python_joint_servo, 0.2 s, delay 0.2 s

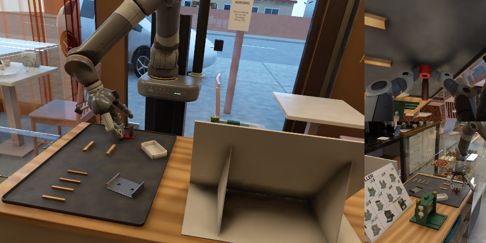R joints -18 41 -52 119 30 85 75, 455 -70 29, -9 46 -88, -98 -20 0, 18, tips 0 -23 175, 30 119 162, 0 18 177, -30 117 163. Torso joints 755. Base. Camera 1291 245 464, -91 -10 -39, -14 99 9
arm.servo_j([-0.320, 0.718, -0.916, 2.075, 0.528, 1.484, 1.313])
arm.gripper.move(0.018)
arm.move_thumb(0.000, -0.023, 0.175)
arm.move_index(0.030, 0.119, 0.162)
arm.move_middle(0.000, 0.018, 0.177)
arm.move_ring(-0.030, 0.117, 0.163)
torso.move(0.755)
base.move(0.000, 0.000, 0.000)

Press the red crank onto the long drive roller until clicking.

arm.servo_j([-0.341, 0.586, -0.932, 2.056, 0.382, 1.528, 1.249])
arm.gripper.move(0.003)
arm.move_thumb(0.000, -0.010, 0.171)
arm.move_index(0.030, 0.105, 0.171)
arm.move_middle(0.000, -0.001, 0.169)
arm.move_ring(-0.030, 0.105, 0.171)
